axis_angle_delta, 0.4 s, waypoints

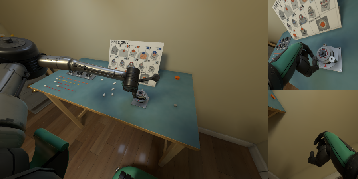R 452 -438 132, 62 -33 -71, 78 23 58, 15, tips 17 26 107, 17 68 108, 6 43 74, -10 40 66, -21 39 60. L 469 193 67, 0 2 -100, -85 -53 -1, 3, tips 21 -33 106, 18 -58 109, 7 -43 65, -10 -41 58, -22 -41 53. Base. Head 22 36. Camera 135 33 448, 67 30 -68, 37 -93 -5

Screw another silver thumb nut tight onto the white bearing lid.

right position: 0.1 0.0 0.0; rotation: 0.37 0.93 -0.04 0.1; gripper: 1.4; thumb: 0.0 0.0 0.0; index: 0.0 -0.1 0.0; middle: 0.0 0.0 -0.1; ring: 0.0 0.0 0.0; little: 0.0 0.0 0.0
left position: 0.3 -0.2 -0.1; rotation: 0.00 0.02 -1.00 23.0; gripper: 0.0; thumb: -0.1 -2.3 -1.5; index: 0.5 2.3 -1.7; middle: 0.0 -0.1 -0.2; ring: 0.0 -0.1 -0.1; little: 0.0 -0.1 -0.2
base: 0.0 0.0 0.0
